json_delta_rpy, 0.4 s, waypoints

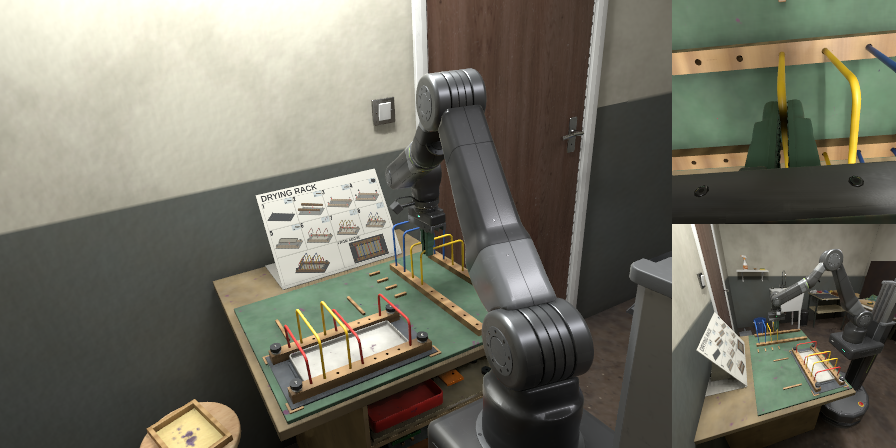R 610 -186 127, -1 -1 -100, 100 0 -1, 5. Base. Camera -362 469 690, 86 -35 -37, -41 -91 -10

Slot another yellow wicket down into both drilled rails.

{"arm": {"position": {"x": -0.1, "y": 0.4, "z": 20.5}, "rotation": {"roll": 0.0, "pitch": 0.0, "yaw": 0.2}, "grip": 0.00}, "base": {"forward": 0.1, "left": 0.0, "turn_left": 0.0}}
